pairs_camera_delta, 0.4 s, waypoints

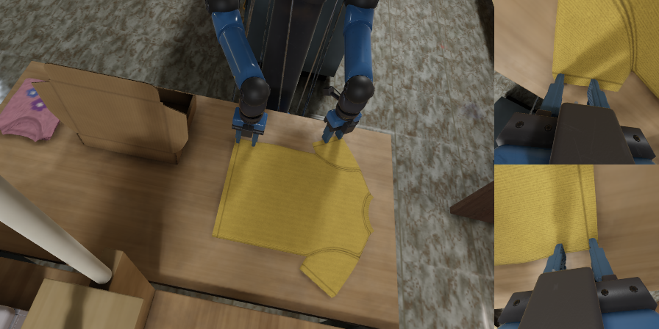R -2 -79 1067, -10 49 87, -98 -20 0, 40. L 279 -93 1105, -10 49 87, -93 27 -26, 40. Base. Camera 901, 10 -49 -87

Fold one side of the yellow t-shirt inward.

R: position x=+0 y=+1 z=+2 | L: position x=+0 y=+2 z=+3 rotation rx=+0.0 ry=+0.1 rz=+0.1 | base forward=+0 left=+0 turn_left=+0.0
